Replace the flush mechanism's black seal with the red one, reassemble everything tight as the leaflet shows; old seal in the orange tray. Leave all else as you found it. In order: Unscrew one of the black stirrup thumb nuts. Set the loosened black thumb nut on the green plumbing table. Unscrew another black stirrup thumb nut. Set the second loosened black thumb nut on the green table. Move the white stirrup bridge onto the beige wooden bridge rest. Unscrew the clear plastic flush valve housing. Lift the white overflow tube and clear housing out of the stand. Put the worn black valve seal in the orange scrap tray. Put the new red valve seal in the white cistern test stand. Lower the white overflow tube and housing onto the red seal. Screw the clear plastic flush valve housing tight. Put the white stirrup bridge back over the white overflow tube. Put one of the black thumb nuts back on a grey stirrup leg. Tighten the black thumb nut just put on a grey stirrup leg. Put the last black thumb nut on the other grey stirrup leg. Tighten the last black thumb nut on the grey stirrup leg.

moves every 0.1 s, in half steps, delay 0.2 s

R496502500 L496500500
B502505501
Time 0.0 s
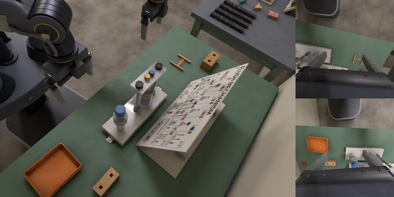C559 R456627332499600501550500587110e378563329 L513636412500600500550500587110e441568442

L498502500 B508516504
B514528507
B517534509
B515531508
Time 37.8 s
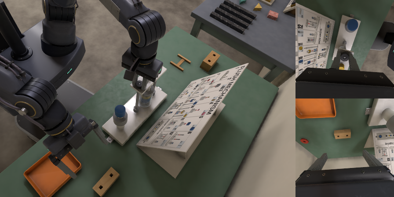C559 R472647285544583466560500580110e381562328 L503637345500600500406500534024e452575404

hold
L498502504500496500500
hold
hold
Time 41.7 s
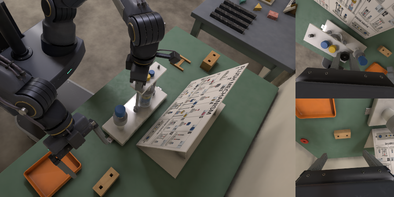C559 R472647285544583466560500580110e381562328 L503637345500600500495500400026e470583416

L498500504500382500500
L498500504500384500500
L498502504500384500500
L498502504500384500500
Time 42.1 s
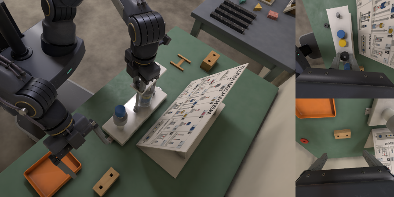C559 R472647285544583466560500580110e381562328 L502637345500600500571500430026e467581415

L498500504502384500500
L498500504502382500500
L498500504500384500500
L498500504500384500500
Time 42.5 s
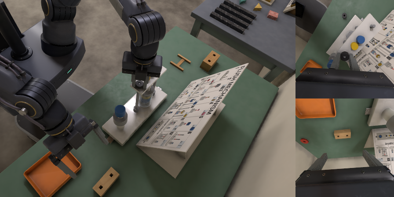C559 R472647285544583466560500580110e381562328 L503637344500600500600500506026e464579413

L498500504502384500500
L498500504502384500500
L498500504500384500500
L496502504500384500500
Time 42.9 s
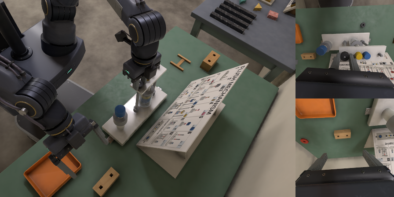C559 R472647285544583466560500580110e381562328 L503637344500600500562500578026e460577410

L496502504502382500500
L498502504502384500500
L498502502500386500500
L498502502500386500500
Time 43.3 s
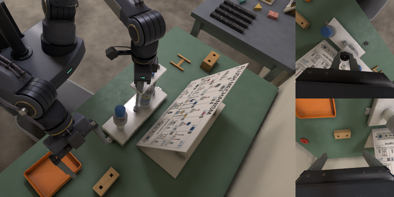C559 R472647285544583466560500580110e381562328 L504637344500600500493500600026e456575408

L498502502500386500500
L498502502500382500500
L496502502500382500500
L498500502500392500515
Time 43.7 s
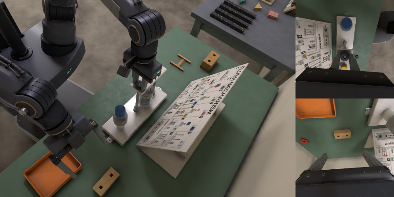C559 R472647285544583466560500580110e381562328 L504637345500600500415500553026e453574405

L498500502500430500507
hold
L498502504500496500500
L498502504
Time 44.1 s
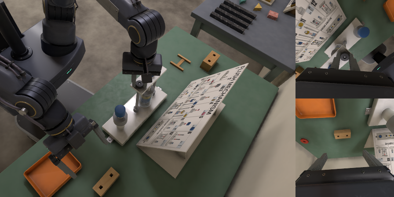C559 R472647285544583466560500580110e381562328 L503637345500600500400500494027e449574402

hold
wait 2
L498502502500550500500
L498502502500600500500
L500500502500622500500
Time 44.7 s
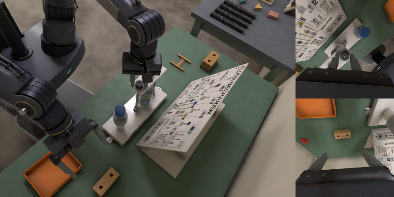C559 R472647285544583466560500580110e381562328 L503637345500600500400500497033e449574402

L500502502500624500500
L498502502500622500500
L498502502500624500500
L498500502500624500500
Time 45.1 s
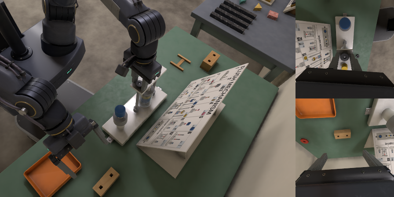C559 R472647285544583466560500580110e381562328 L504637345500600500433500575033e453575405

L498500502500622500500
L498502502500626500500
L500502502500624500500
L498502502500624500500
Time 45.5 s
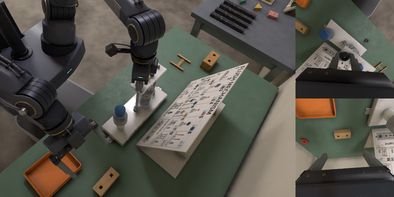C559 R472647285544583466560500580110e381562328 L503637344500600500517500599033e457575408

L498502502500622500500
L498502502500626500500e522514512
L498502502500622500500
L498502504500626500500
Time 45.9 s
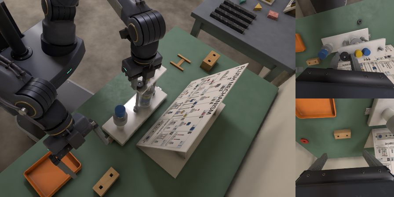C559 R472647285544583466560500580110e381562328 L503637344500600500587500548033e461577411

L498502502500624500500
L498502502500626500500
L496502502500626500500
L498502502500622500500
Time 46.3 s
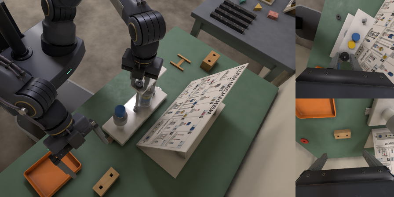C559 R472647285544583466560500580110e381562328 L503637345500600500592500461033e465580413

L498502502500624498500
L500502502500624498500
L498502502500618500483
L498502502500586500500
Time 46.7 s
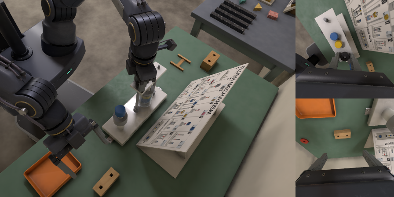C559 R472647285544583466560500580110e381562328 L503637345500600500528500404033e468582415

L498502502500548500500
L498502502500518500500
hold
hold
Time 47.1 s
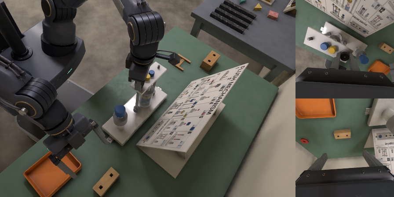C559 R472647285544583466560500580110e381562328 L503637345500600500475500403026e470583416

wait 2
L498502504500454500500
L498500504500408500500
L498502504500384500500
L498502504500384500500
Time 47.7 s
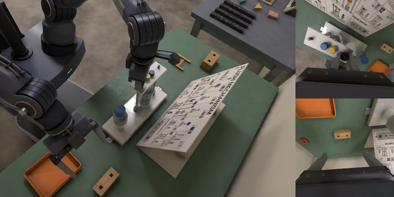C559 R472647285544583466560500580110e381562328 L503637345500600500485500401026e470583416

L498502504500384500500
L498502504500386500500
L498502504500384500500
L498502504500384500500
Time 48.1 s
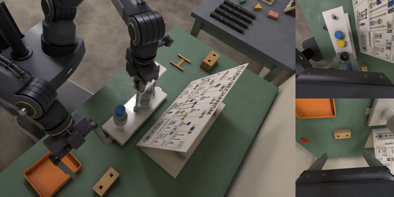C559 R472647285544583466560500580110e381562328 L503637345500600500563500423026e467581414

L498502504500384500500
L498502504500384500500e488494490
L498502504502384500500
L500502504502384500500
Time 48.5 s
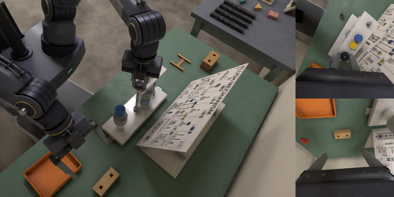C559 R472647285544583466560500580110e381562328 L503637344500600500600500496026e463579412

L500502504500386500500
L498502504500382498500
L498502504502382500500
L498502504502384500500
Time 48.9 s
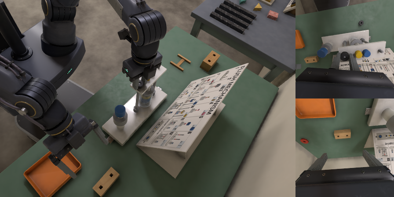C559 R472647285544583466560500580110e381562328 L503637344499600500578501563026e460577411

L498502504502386500500
L498502504500386500500
L498502504502384500500
L498502502502382500500
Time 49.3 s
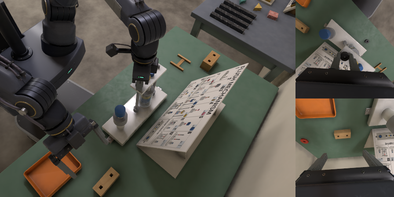C559 R472647285544583466560500580110e381562328 L503637344500600500494500600026e457576408

L498502502502382500500
L498502502500382500500
L498502502500386500500
L498502502500390500514
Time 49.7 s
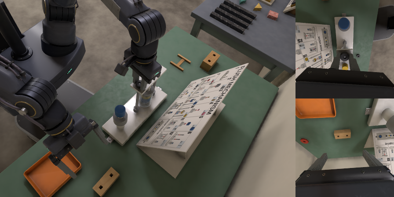C559 R472647285544583466560500580110e381562328 L504637345500600500421500561026e453575405

L498502502500430500508
hold
hold
L498502502500500500500
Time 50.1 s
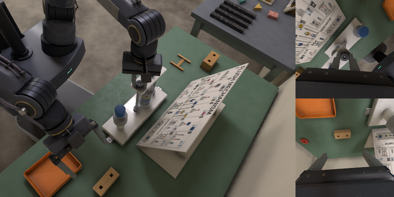C559 R472647285544583466560500580110e381562328 L503637345500600500400500495026e449575402

hold
hold
hold
L498502504500550500500
L498502504500600500500
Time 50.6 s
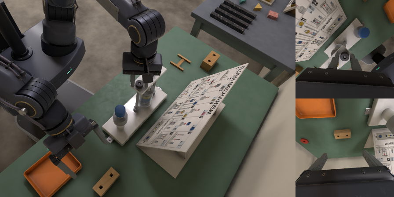C559 R472647285544583466560500580110e381562328 L503637345500600500400500494034e449575402

L498502504500622500500
L498502502500626500500
L498502502500622500500
L500502502500624500500
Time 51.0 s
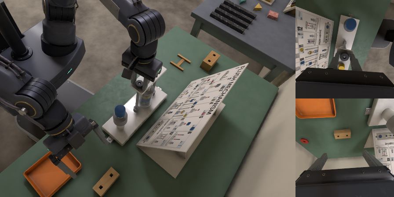C559 R472647285544583466560500580110e381562328 L503637345500600500418500558034e452575404

L498502502500626500500
L498500502500624500500
L498500502500626500500
L498502502500624500500
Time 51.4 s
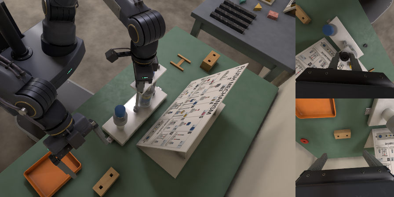C559 R472647285544583466560500580110e381562328 L503637344500600500495500600034e456576407

L498502502500624500500
L498502504500624500500
L498502504500624500500
L498502502500624500500
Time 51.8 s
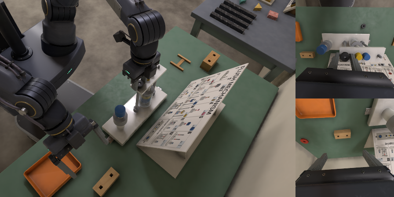C559 R472647285544583466560500580110e381562328 L503637344500600500567500575034e460577410

L498502502500624500500
L498502502500626500500
L498502502500622500500
L498502502500624500500
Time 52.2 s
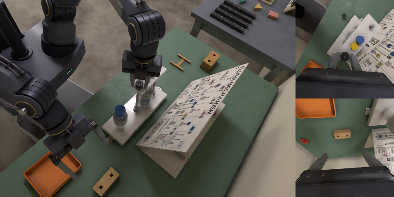C559 R472647285544583466560500580110e381562328 L503637345500600500599500483034e463579413

L498502502500624500500e520512508
L500502502500624500500
L500502502500624500500
L498502500500618500482
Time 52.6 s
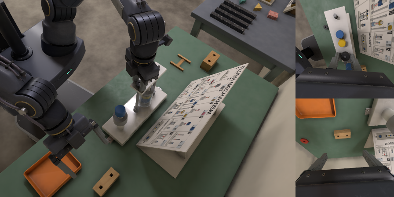C559 R472647285545583466560500580110e381562328 L502637345500600500558500418034e467581414

L498502502498586500500
L500502502498548500500
L500500502500518500500
hold
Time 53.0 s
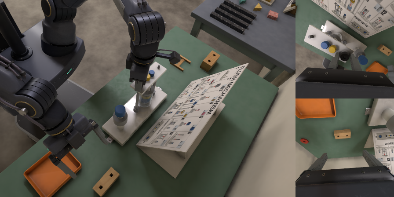C559 R472647285544583466560500580110e381562328 L503637345500600500482500402034e470583416

L498502502500500498500
hold
L498502502500500500500
hold
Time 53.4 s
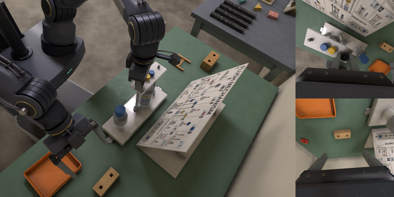C559 R472647285544583466560500580110e381562328 L503637345500600500474500403025e471583416

hold
L498500504500454500500
L498500504500406500500
L498500502500384500500
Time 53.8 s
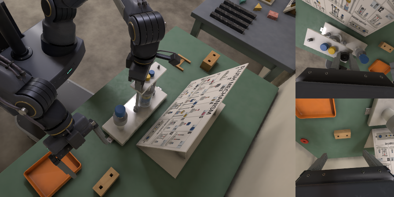C559 R472647285544583466560500580110e381562328 L503637345500600500477500403025e471583416

L498500502500384500500
L498500502500386500500
L496500502500386500500
L498500502500384500500
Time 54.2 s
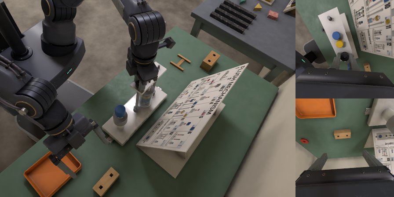C559 R472647285544583466560500580110e381562328 L503637345500600500555500417025e468581415

L498502502500382500500
L498502502500384500500
L498502502500384500500
L498502502500382500500
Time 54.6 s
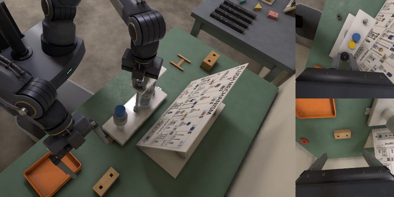C559 R472647285544583466560500580110e381562328 L503637344500600500599500485025e464579413

L498502502500386500500
L498502504500386500500e490496490
L500502504500384500500
L500502502500384500500
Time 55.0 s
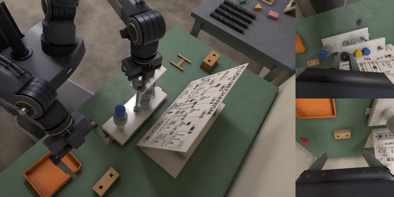C559 R472647285544583466560500580110e381562328 L503637344500600500577500563025e461577411

L498500502500382500500
L498500502500384500500
L498500504500384500500
L498500504500384500500
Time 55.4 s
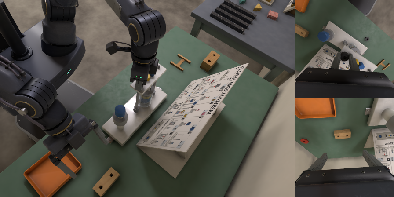C559 R472647285544583466560500580110e381562328 L503637344500600500504500600025e458576409

L498500504500386500500
L498500502500384500500
L498500502500384500500
L498502502500382500500
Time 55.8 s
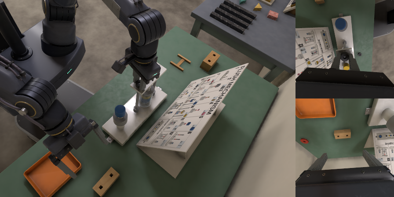C559 R472647285544583466560500580110e381562328 L503637345500600500429500570025e454575406

L498502502500392500500
L498500502500430500500
L500498502500474500500
hold
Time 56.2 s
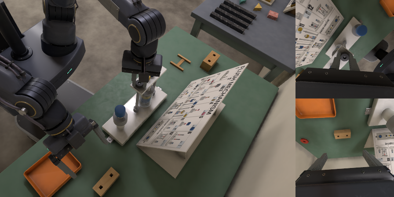C559 R472647285544583466560500580110e381562328 L503637345500600500400500499025e450575403

hold
hold
L498480502500502500500
L494460504500508500500
L484464512500526498500
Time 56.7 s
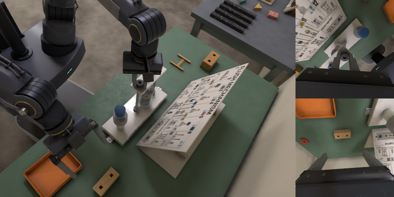C559 R472647285544583466560500580110e381562328 L503636345500600500400500494025e450575402

L472480522500548500500
L460496532500570500500
L456504540500584500500
L456512538500592500500
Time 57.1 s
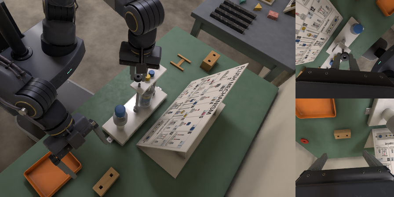C559 R472647285544583466560500580110e381562328 L501630347500600500401500512025e448572406

L462522532500594500500
L468536524500594502500
L476546516500590502500
L482556512500594500500
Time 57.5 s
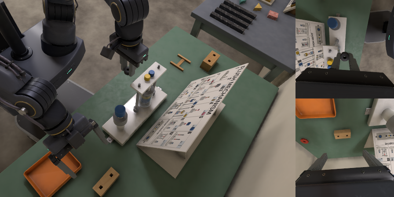C559 R472647285544583466560500580110e381562328 L492632354501600500428501569025e445566417

L486558512500594500500
L486562514500594500500
L486560514500590500500
L484560514500592500500
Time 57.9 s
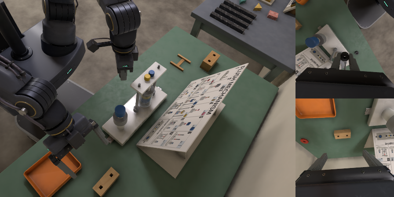C559 R472647285544583466560500580110e381562328 L488642356500600500487500599025e448566421

L482560514500594500500
L482560514500594500500
L484560514500594500500
L488560512500592500500
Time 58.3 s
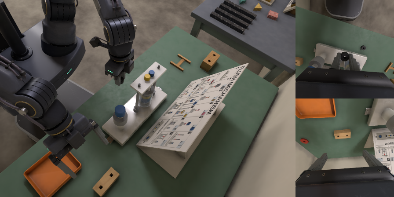C559 R472647285544583466560500580110e381562328 L485655359500600500551500586025e452568423

L488560512498592500500
L486560512498592500500
L486560512500592500500
L486558510500582500500
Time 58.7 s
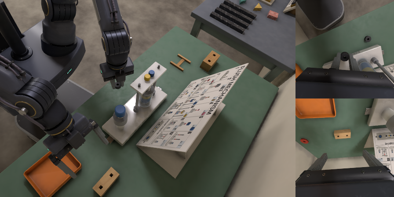C559 R472647285544583466560500580110e381562328 L482667361500600500594500535025e458571424

L486558510500570500500
L490556508500550500500
L496552506500530500500
L498548504500514500500
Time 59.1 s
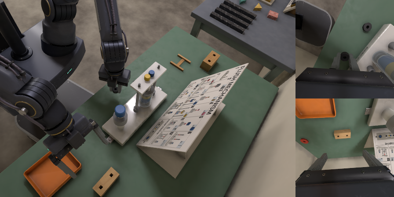C559 R472647285544583466560500580110e381562328 L479679363500600500597501476025e464575424

L496546504500506498514
L498528502498500498513
L498512500498500500500
hold
